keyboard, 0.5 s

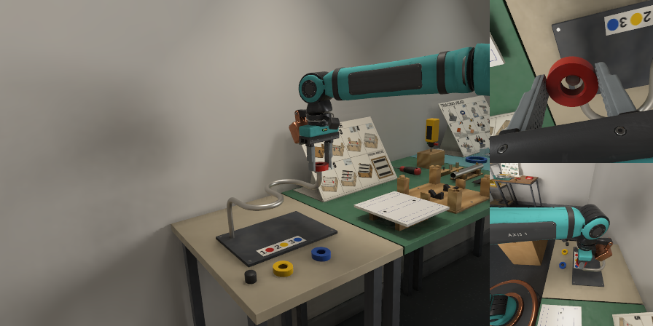R 198 277 989, 0 100 0, -87 0 -49, 51. Camera 501, -2 25 97, 100 9 0

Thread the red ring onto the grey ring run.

> a1 f36 w1 x4
